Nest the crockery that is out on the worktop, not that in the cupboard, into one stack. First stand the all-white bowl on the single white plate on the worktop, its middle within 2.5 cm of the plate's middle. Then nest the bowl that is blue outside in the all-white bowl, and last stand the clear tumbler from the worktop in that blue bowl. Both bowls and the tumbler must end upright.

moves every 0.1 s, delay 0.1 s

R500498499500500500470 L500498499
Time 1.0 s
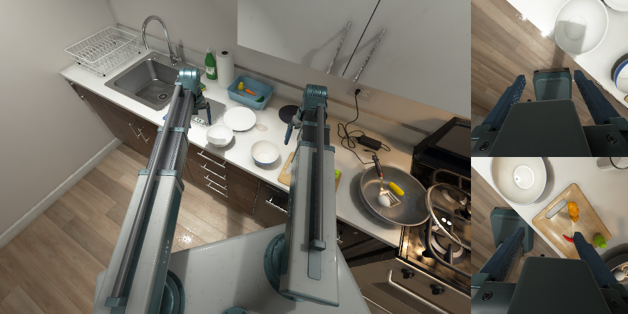C557 R563675386500600499597500524080e557612362 L457675409500600500597500524080e457612384

R495498502501501500500 L496498498501500500500
R488498507502504501500 L491498498502500500500
R473498517504508502500 L481498496505500500500
R458498528507513504500 L472498494508500501500
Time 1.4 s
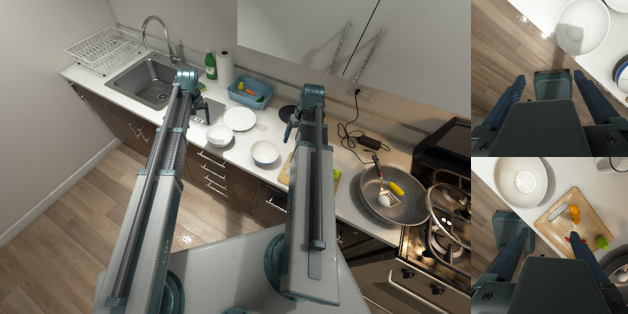C557 R560675388499600501598501520060e556612363 L455675409500600502597500524080e455612384

R447497534509516505500 L465497492509500502500
R444496534509518505500 L463496492509500502500
R444495532509518506500 L464495491510500502500
R444494530509517507500 L465495490510500502500
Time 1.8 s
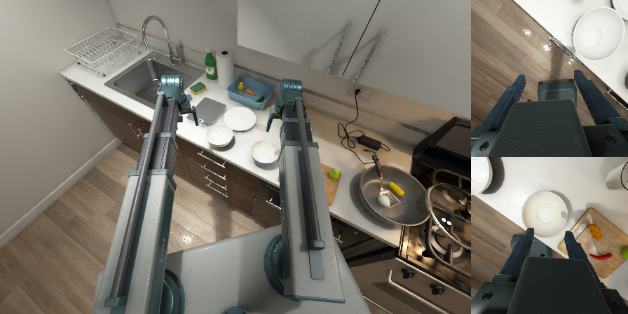C557 R539674402495599513600505497050e542612369 L441674406498599514597499524080e446612374

R444494528508517507500 L467494489510500502500
R444493526508517507500 L467493489509500503500
R444493523508517507500 L468493488509500503500
R445492520508517507500 L469492487509500503500
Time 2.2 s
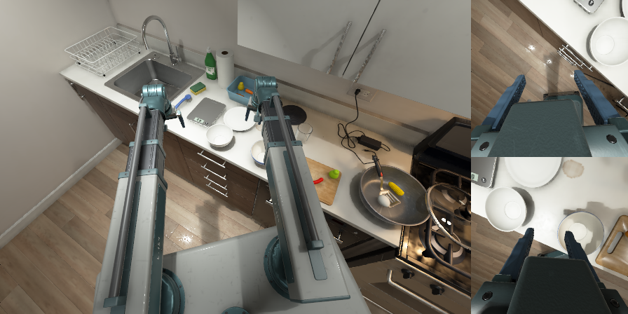C557 R516673414491596526595516474050e526612373 L427672402495596527597499524080e436612362

R448492517507516507500 L472492487509499503500
R454492513506515507500 L475492488508499503500
R465494509505511506500 L482493491506500502500
R478495505503507504500 L489495493504500502500
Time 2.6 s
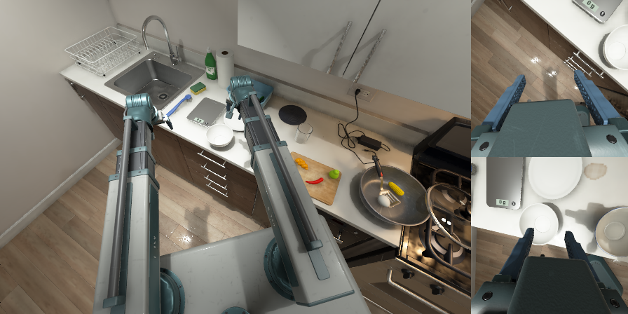C557 R496670421490592537585527455050e509612374 L416670397491592539597499524080e428612350

R489496502502504503500 L495496496
L498497498
hold
R500499499
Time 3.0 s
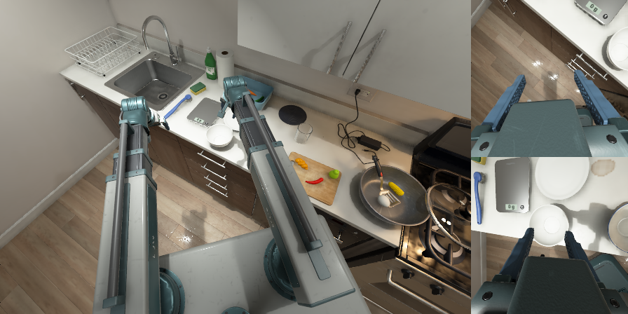C557 R491669423489591540582531452050e504612374 L414669396490591541597500524080e426612347

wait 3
L501498498
L501498498501500500500
hold
hold
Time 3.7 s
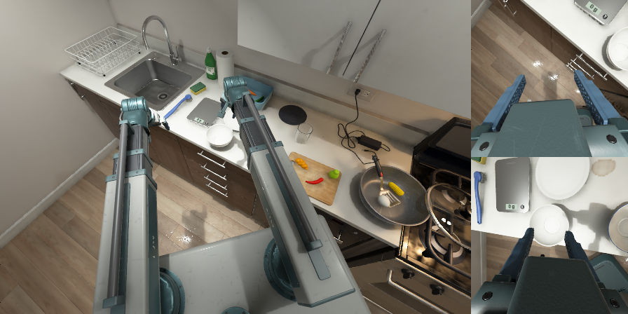C557 R491669423489591540582531452050e504612374 L414669396490590541597500524080e427612346

hold
R500501498 L500501499
R500506498e500507500 L500506498e499507500
R500512499e500513501 L500512498e500513500
R501518500e499519502 L500518499e500519502
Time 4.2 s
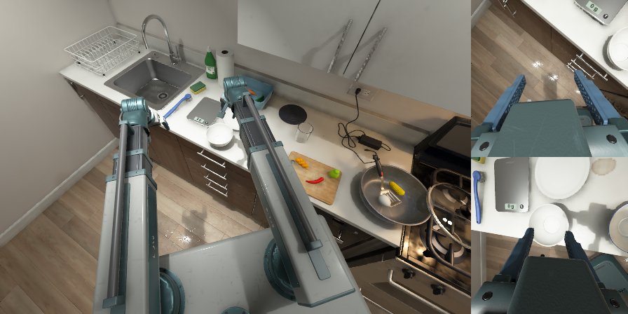C557 R491669422489591540582531452050e504611374 L414669396490590542597500524080e427611346

R501524499e499522503 L501524500e499522504
R500529499e498523505 L501529499e499523506
R500529499e498523505 L501529499e499523504
R500527498e499523502 L500526498e499523502
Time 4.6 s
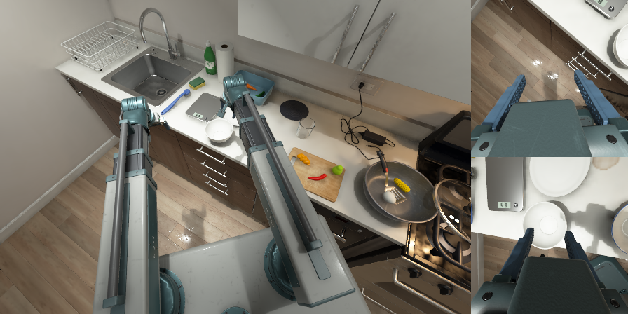C557 R491670423489592538582530451050e504611374 L414669396490591540597500524080e426611347

R501526498e500523500 L500526498e499523501
R500527498e499523501 L500527498e499523502
R500526499e499523501 L500526499e499523502
R500527499e499523502 L500527500e499523502
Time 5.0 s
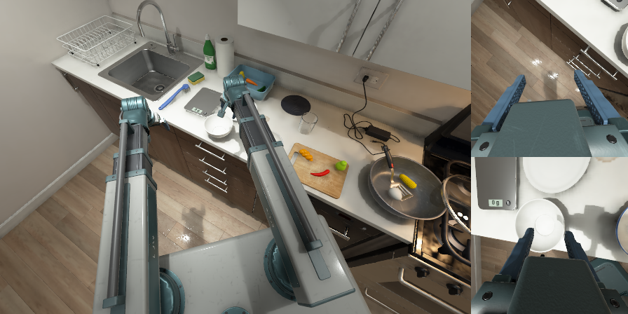C557 R491670422489592538582530451050e504611375 L414669396490591540597500524080e426611347

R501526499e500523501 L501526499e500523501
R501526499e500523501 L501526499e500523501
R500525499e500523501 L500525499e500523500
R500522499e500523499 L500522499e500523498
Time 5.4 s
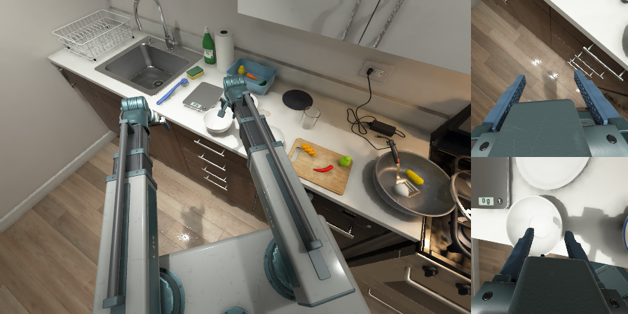C557 R491670422489592538582530451050e504611375 L414669396490591540597500524080e426611347

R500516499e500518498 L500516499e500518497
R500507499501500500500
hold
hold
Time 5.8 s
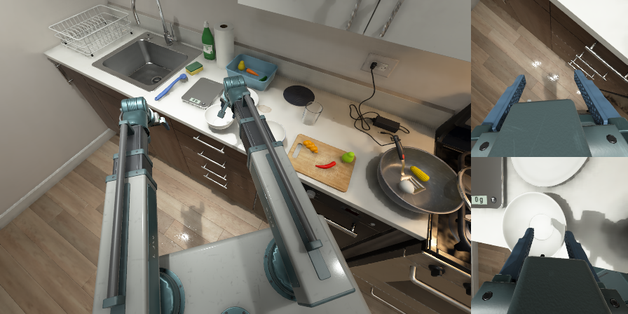C557 R491669422489591540582531452050e504612374 L414669396490590542597500524080e427612346

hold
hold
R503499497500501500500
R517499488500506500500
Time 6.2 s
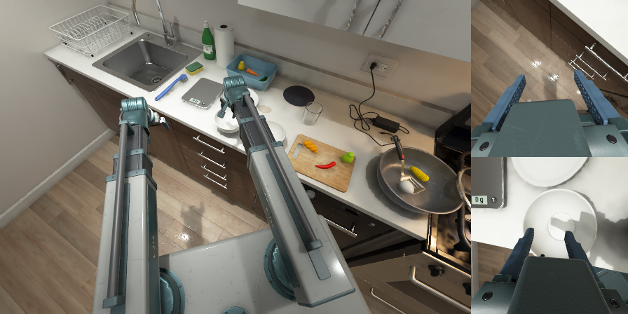C557 R491669422489591540582531452050e504612374 L414669396490590541597500524080e427612346

R531499479500512501500
R536499474500514501500
R531499477500513500500
R517499486
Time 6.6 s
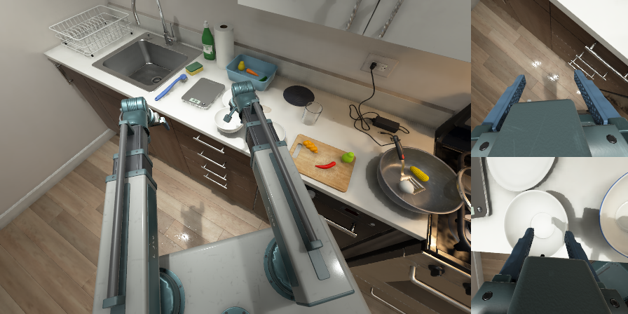C557 R503669414495591541573531439050e510612366 L414669396490590541597500524080e426612346

R506499495500503500500
hold
hold
hold
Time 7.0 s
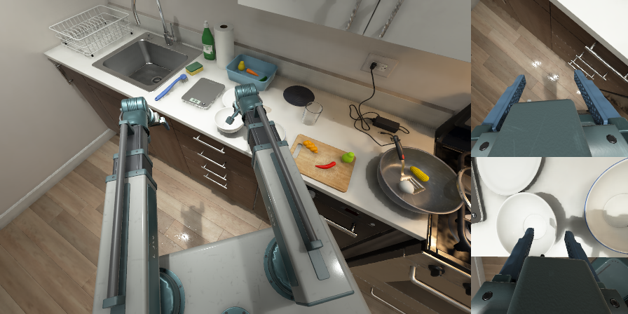C557 R505670412497591541570531436050e512612363 L414669396490590541597500524080e426612346

hold
R501499498
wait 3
R500501499 L500501499
R500508499e500509500 L500508499e500509500
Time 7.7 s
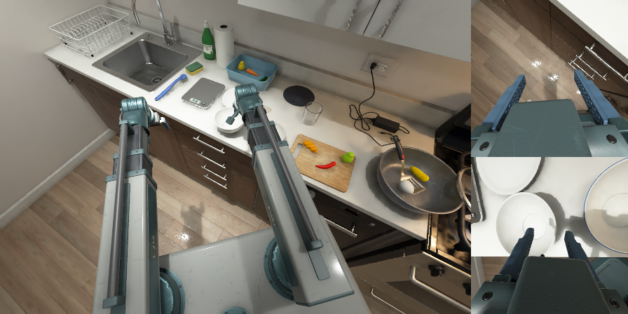C557 R506670412497591541570531436050e513612363 L414669396490590541597500524080e426612346

R500516499e500517500 L500517499e500517500
R500523499e500522501 L501523499e500522501
R500524499e500523501 L501524499e500523501
R500520499e500522500 L500520499e500522500
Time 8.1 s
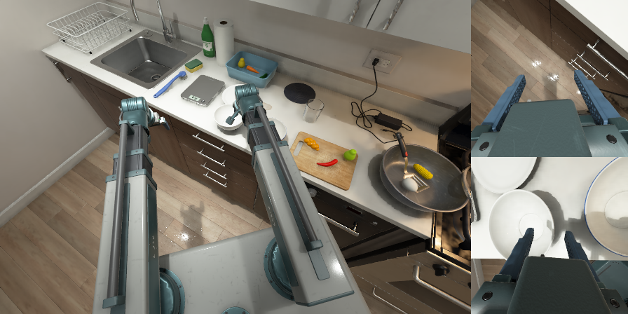C557 R506670412497591541570531436050e512612363 L414669396490591541597500524080e426612347

R500513498e500514499 L500513499e499514500
Re500505500 Le500505500
hold
hold
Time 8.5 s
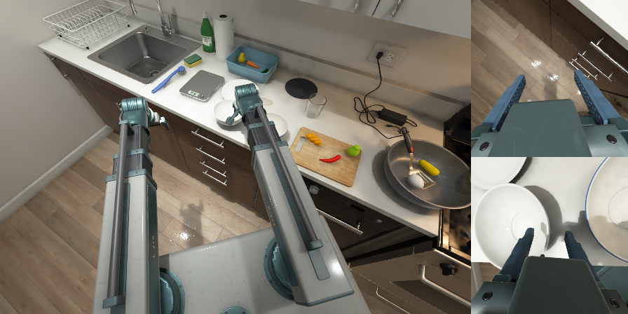C557 R505669412497591541570531436050e512612362 L414669396490590541597500524080e427612346

hold
R500498501500500500490
R500498502500500500460
R501498502500500500460
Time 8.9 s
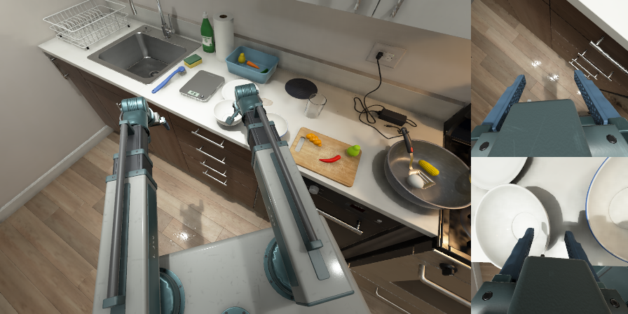C557 R505669412497591541570531436050e512612363 L414669396490590541597500524080e427612347

R501498500500500500460
R500498499500500500460
R500498499500500500473
hold
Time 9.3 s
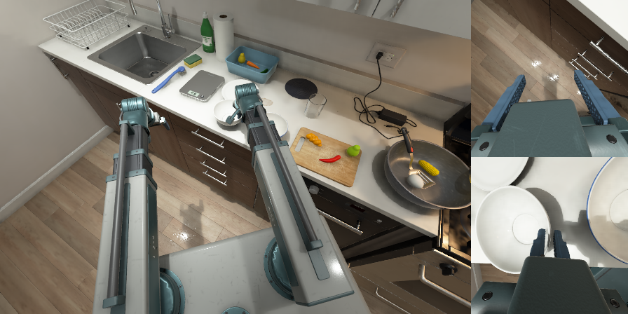C557 R505669413497591541570531436006e512612363 L414669396490590541597500524080e427612346

hold
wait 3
R500496499e500497501 L500496499e499497500
R500489499e500490501 L500489499e499490500
R500481499e500482500 L500481498e500482500
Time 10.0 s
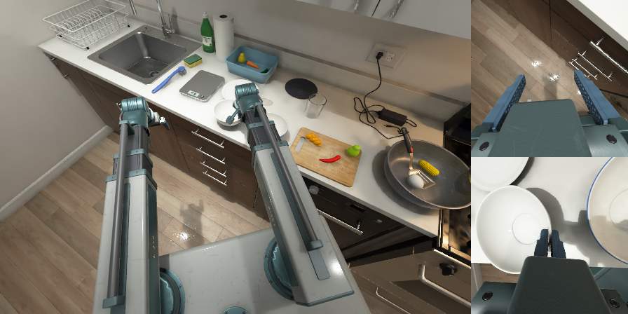C557 R506670413497591540570531436004e512612363 L414669396490590541597500524080e427612346

R500475498e501478498 L500476498e500478499
R500475498e501478498 L500477499e500478501
R500481499e501484499 L501483499e500484501
L501492499
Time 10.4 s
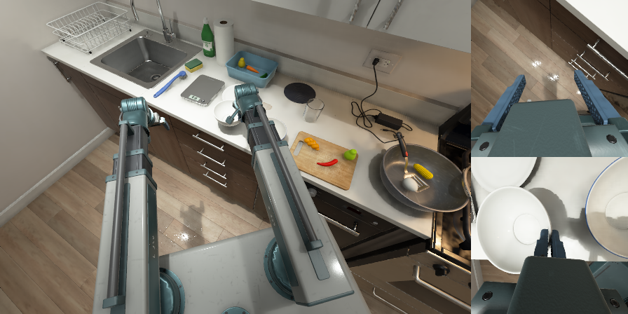C557 R506670413497591540570531436004e512612363 L414669396490590541597500524080e426612346

hold
hold
hold
R501497506
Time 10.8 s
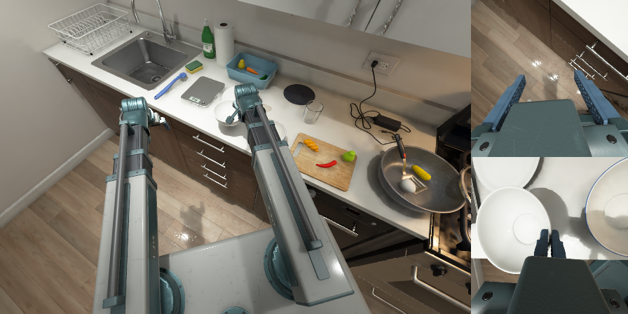C557 R506670413497591540570531436004e512612363 L414669396490590541597500524080e427612346

R503497515
R506498532
R508498545
R511497552501499501500
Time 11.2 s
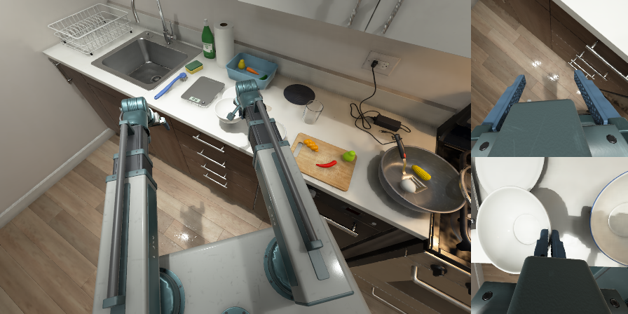C557 R507670420497591540570531436004e513612370 L414669396490590541597500524080e427612346

R514497552
R515497552
R516497551
R516497546
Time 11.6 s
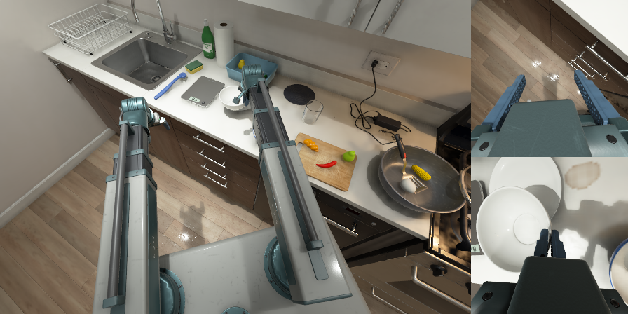C557 R512670442496591540571531437004e517612392 L414669396490590541597500524080e427612346

R515497539
R511497527
R507497517
R503497507
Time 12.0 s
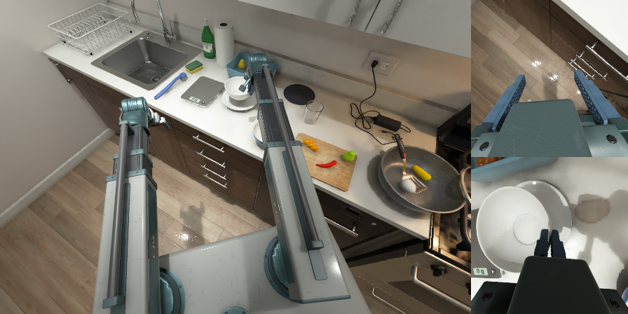C557 R518670459496591540571531436004e522612409 L414669396490590541597500524080e427612346

hold
hold
hold
hold
hold
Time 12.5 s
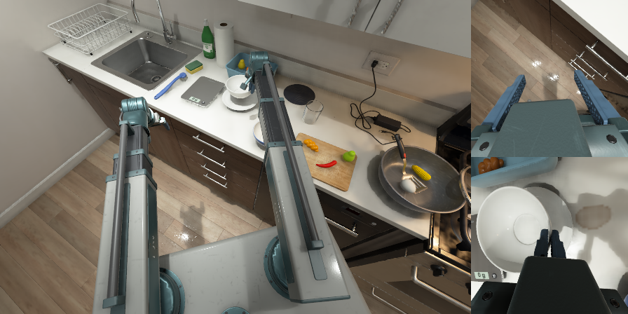C557 R519670461496591540571531437004e522612411 L414669396490590541597500524080e427612346

R499497499
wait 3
R500499499 L500501499
R500506499e500509500 L500507499e499509501
R500514499e500517500 L500515499e499517501
R500518499e500521500 L500520499e499521501
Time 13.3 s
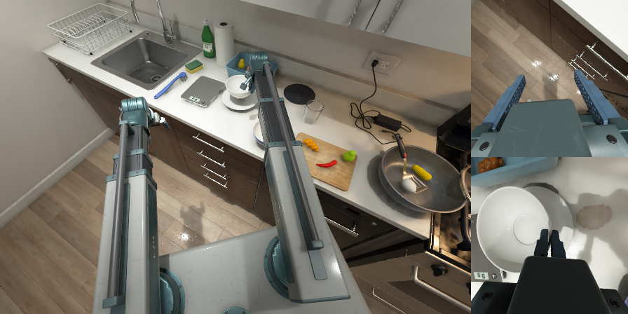C557 R519670461496591541571531437004e522612411 L414669396490590541597500524080e427612346

R500516498e500519500 L500517499e499519501
R500508498e500511501 L500509499e499511501
hold
R500498499 L500499499
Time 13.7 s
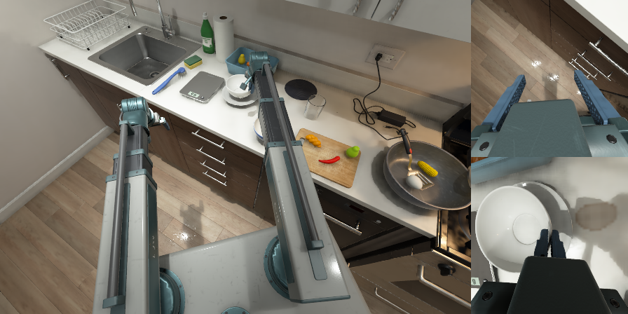C557 R519669461496591541571532437004e523612411 L414669396490590542597500524080e427612346

hold
hold
R500497499501500501500
hold
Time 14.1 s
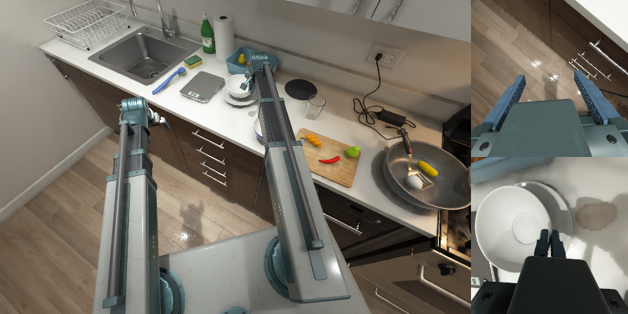C557 R519669461496591541571532437004e522612411 L414669396490590541597500524080e427612346

hold
hold
R500498499499500499532 L500498499
R500499499499499499500
hold
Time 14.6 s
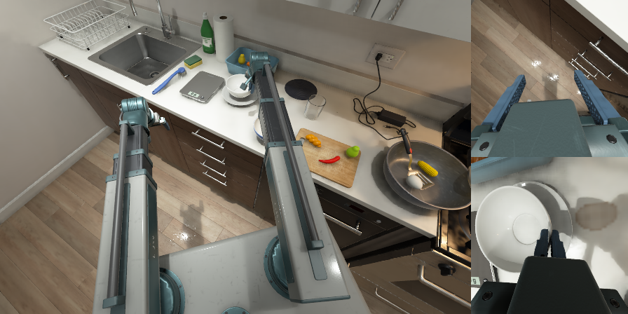C557 R519669461496591541571532437004e522612411 L414669396490590541597500524080e427612346

R500499499
hold
hold
R500498499
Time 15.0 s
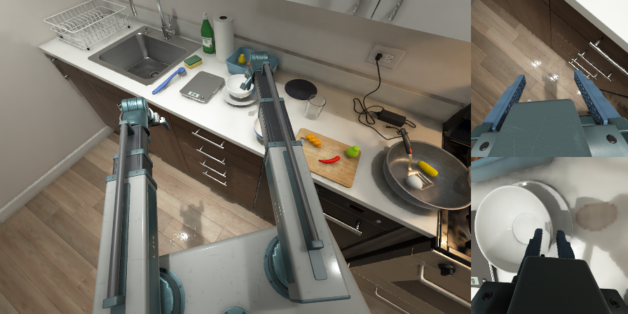C557 R519670461496591541571531437030e522612411 L414669396490590541597500524080e427612346

hold
hold
R500496499 L500496499
R500489499e500491500 L500489499e499491501
R500480499e500483500 L500481499e499483500
